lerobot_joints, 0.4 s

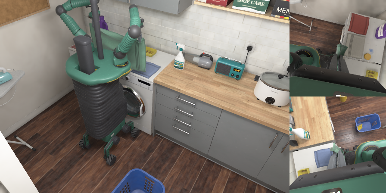R joints 110 43 143 123 -36 103 -53, 261 -265 1298, 0 -26 -97, -100 0 0, 6. L joints 103 48 141 123 -39 107 -48, 263 276 1294, 0 25 -97, 100 0 0, 7. Torso joints 752. Base. Camera -1219 -1260 2205, 64 41 -66, 54 -84 1
{"right_j1.pos": 110.5, "right_j2.pos": 42.6, "right_j3.pos": 143.2, "right_j4.pos": 122.6, "right_j5.pos": -35.8, "right_j6.pos": 102.7, "right_j7.pos": -52.6, "right_grip.pos": 6, "left_j1.pos": 102.7, "left_j2.pos": 48.4, "left_j3.pos": 140.8, "left_j4.pos": 123.0, "left_j5.pos": -39.3, "left_j6.pos": 107.1, "left_j7.pos": -47.5, "left_grip.pos": 7, "t1.pos": 751.6, "forward.pos": 0.0, "left.pos": 0.0, "turn_left.pos": 0.0}

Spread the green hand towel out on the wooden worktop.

{"right_j1.pos": 110.3, "right_j2.pos": 42.1, "right_j3.pos": 143.5, "right_j4.pos": 122.5, "right_j5.pos": -35.5, "right_j6.pos": 102.7, "right_j7.pos": -52.4, "right_grip.pos": 5, "left_j1.pos": 102.9, "left_j2.pos": 48.8, "left_j3.pos": 140.6, "left_j4.pos": 123.1, "left_j5.pos": -39.7, "left_j6.pos": 107.3, "left_j7.pos": -47.9, "left_grip.pos": 7, "t1.pos": 751.6, "forward.pos": 8.8, "left.pos": -115.8, "turn_left.pos": 0.0}
